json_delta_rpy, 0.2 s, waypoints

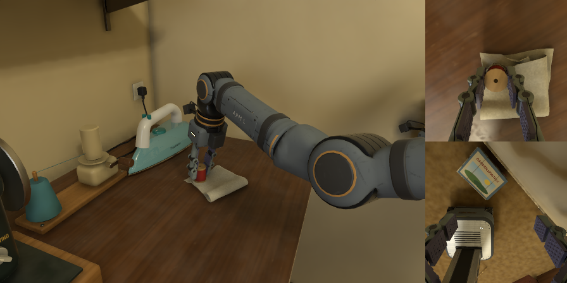R 532 -217 -21, 0 0 -100, 0 -100 0, 106. L 700 383 42, 26 7 -96, 26 -97 0, 29. Camera 76 600 406, 85 -34 -40, -37 -93 1

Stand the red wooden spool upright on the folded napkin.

{"right": {"position": {"x": 0.0, "y": -0.1, "z": -0.1}}, "left": {"position": {"x": 7.9, "y": 6.1, "z": -4.5}, "rotation": {"roll": 0.1, "pitch": -0.2, "yaw": 0.0}, "grip": 0.23}}
